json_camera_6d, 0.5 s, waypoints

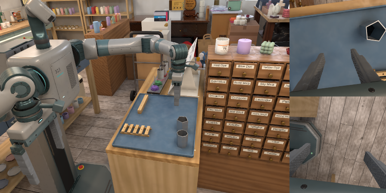R -290 193 651, 5 86 50, -18 50 -85, 128. L 170 17 1133, 5 86 51, -23 50 -83, 62. Camera 715, -6 -86 -50
{"right": {"position": [-0.290, 0.193, 0.651], "rotation": [0.982, 0.045, -0.184, -0.181, 0.502, -0.846], "gripper": 0.128}, "left": {"position": [0.170, 0.017, 1.133], "rotation": [0.973, 0.073, -0.219, -0.225, 0.503, -0.834], "gripper": 0.062}}

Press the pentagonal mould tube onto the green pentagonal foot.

{"right": {"position": [-0.290, 0.194, 0.651], "rotation": [0.982, 0.044, -0.183, -0.180, 0.501, -0.846], "gripper": 0.128}, "left": {"position": [0.184, 0.083, 1.042], "rotation": [0.980, 0.051, -0.192, -0.191, 0.500, -0.844], "gripper": 0.062}}
